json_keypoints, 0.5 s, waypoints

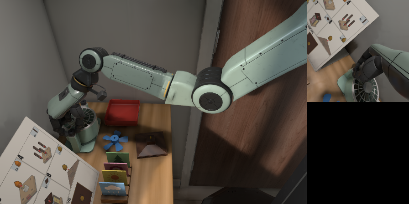R 762 -89 863, 0 -1 -100, 90 43 0, 7, tips 20 38 149, 21 75 150, 8 54 76, -13 51 68. Base. Camera 468 411 1426, 3 -76 -65, -100 -4 0
{"arm": {"points": [761.8, -87.6, 983.4, 749.8, -94.6, 863.4, 774.3, -83.0, 863.4], "thumb": [19.6, 38.3, 148.7], "index": [20.8, 75.2, 150.2], "middle": [8.2, 53.8, 76.1], "ring": [-13.4, 50.9, 68.0]}, "base": [0.0, 0.0, 0.000]}

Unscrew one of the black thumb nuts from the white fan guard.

{"arm": {"points": [762.4, -88.4, 983.4, 754.7, -96.7, 863.5, 769.4, -83.0, 863.3], "thumb": [20.3, 49.1, 145.8], "index": [22.9, 63.7, 147.1], "middle": [8.2, 53.8, 76.0], "ring": [-13.4, 50.6, 68.3]}, "base": [0.6, 0.0, 0.001]}
